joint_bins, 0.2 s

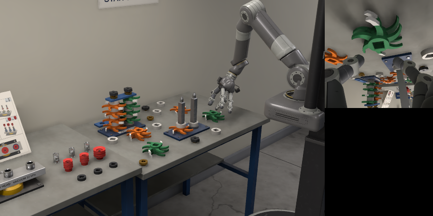R joints -6 42 -32 116 -87 -66 -34, 567 -34 89, 23 49 -84, -88 46 4, 61, tips 0 -43 176, 30 125 157, 0 41 178, -30 124 157. Torso joints 784. Base. Camera -705 1824 903, 63 -70 -35, -74 -67 1

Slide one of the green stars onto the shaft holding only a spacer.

129 129 129 128 129 128 127 103 128 128 128 128 128 128 128 128 128 128 128 128 128 128 128 128
